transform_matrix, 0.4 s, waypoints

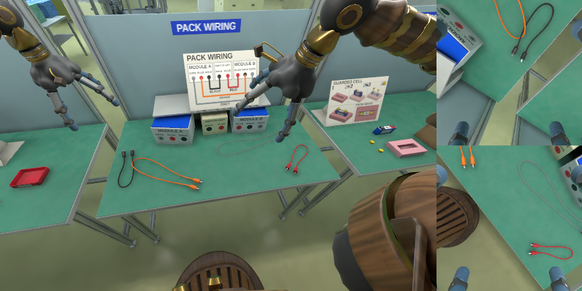R 512 -247 454, 26 22 -94, 16 -97 -18, 195, tips 0 -110 179, 109 0 179, 0 109 179, -109 0 179. L 724 376 406, 8 -15 -99, -97 22 -11, 195, tips 0 110 179, 110 0 179, 0 -110 179, -110 0 179. Base. Head -11 49. Camera 112 -6 781, 64 -13 -76, -20 -98 1
right matrix: 0.953 0.160 0.256 0.512 0.105 -0.970 0.218 -0.247 0.283 -0.181 -0.942 0.454; gripper: 0.195; thumb: 0.000 -0.110 0.179; index: 0.109 0.000 0.179; middle: 0.000 0.109 0.179; ring: -0.109 0.000 0.179
left matrix: -0.229 -0.970 0.083 0.724 -0.965 0.216 -0.146 0.376 0.124 -0.114 -0.986 0.406; gripper: 0.195; thumb: 0.000 0.110 0.179; index: 0.110 0.000 0.179; middle: 0.000 -0.110 0.179; ring: -0.110 0.000 0.179
base: 0.000 0.000 0.000
head: -0.198 0.859

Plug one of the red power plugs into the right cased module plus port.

right matrix: 0.953 0.160 0.256 0.512 0.103 -0.969 0.225 -0.258 0.284 -0.188 -0.940 0.451
left matrix: -0.229 -0.970 0.083 0.725 -0.966 0.216 -0.139 0.365 0.117 -0.112 -0.987 0.408
base: 0.006 -0.079 -0.026
